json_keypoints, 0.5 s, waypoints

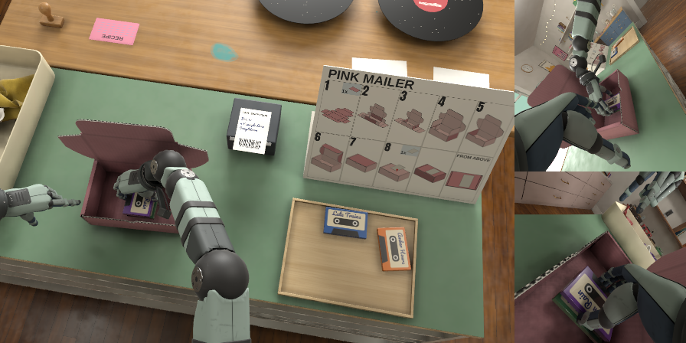R 601 13 30, 0 0 -100, 10 99 0, 58, tips 13 4 104, 17 75 105, 4 75 105, -11 75 102. L 527 158 138, 8 -16 -98, -40 90 -18, 61, tips 13 11 103, 13 -89 104, 5 -37 62, -8 -33 56. Base. Camera 224 -263 1100, 38 0 -92, 1 -100 1
{"right": {"points": [601.2, 13.2, 150.5, 597.1, -26.0, 30.6, 605.2, 51.9, 30.4], "thumb": [13.2, 3.9, 104.4], "index": [17.4, 74.7, 105.3], "middle": [3.6, 74.9, 105.1], "ring": [-11.2, 75.1, 102.0]}, "left": {"points": [517.7, 177.9, 256.4, 510.4, 194.6, 131.1, 543.2, 122.1, 145.7], "thumb": [12.8, 10.6, 103.2], "index": [12.9, -89.1, 103.8], "middle": [5.2, -36.7, 62.4], "ring": [-8.1, -33.3, 55.7]}, "base": [0.0, 0.0, 0.000]}

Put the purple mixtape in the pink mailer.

{"right": {"points": [600.2, 11.9, 147.3, 596.7, -19.7, 27.3, 604.1, 43.3, 27.3], "thumb": [13.2, 29.8, 101.4], "index": [17.7, 60.3, 104.2], "middle": [3.3, 66.8, 104.2], "ring": [-10.7, 72.2, 102.1]}, "left": {"points": [517.8, 177.9, 256.4, 510.7, 194.2, 131.2, 543.1, 122.5, 145.5], "thumb": [13.3, 9.9, 103.6], "index": [12.6, -88.7, 103.7], "middle": [5.2, -36.7, 62.8], "ring": [-8.1, -33.3, 55.6]}, "base": [0.3, -0.2, 0.000]}
